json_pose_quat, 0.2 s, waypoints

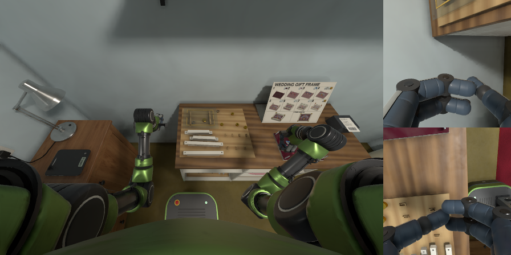R 396 -472 1002, 0 0 -100, -100 1 0, 0, tips 0 -6 128, 12 3 130, -12 4 130. L 608 194 949, 76 -17 -63, -61 17 -77, 0, tips 0 34 145, 12 19 115, -12 18 115. Base. Head 0 57. Camera 120 -1 1625, 53 0 -85, 0 -100 0
{"right": {"position": [0.396, -0.472, 1.002], "rotation": [0.002, 0.703, -0.711, 0.000], "gripper": 0.000, "thumb": [0.000, -0.006, 0.128], "index": [0.012, 0.003, 0.130], "middle": [-0.012, 0.004, 0.130]}, "left": {"position": [0.608, 0.194, 0.949], "rotation": [0.273, -0.555, 0.714, -0.330], "gripper": 0.000, "thumb": [0.000, 0.034, 0.145], "index": [0.012, 0.019, 0.115], "middle": [-0.012, 0.018, 0.115]}, "base": [0.000, 0.000, 0.000], "head": [-0.002, 1.001]}

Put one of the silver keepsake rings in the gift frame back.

{"right": {"position": [0.396, -0.472, 1.003], "thumb": [0.000, -0.005, 0.127], "index": [0.012, 0.001, 0.129], "middle": [-0.012, 0.003, 0.129]}, "left": {"position": [0.639, 0.155, 0.941], "rotation": [0.176, -0.352, 0.836, -0.382], "index": [0.012, 0.019, 0.116], "middle": [-0.012, 0.018, 0.116]}}
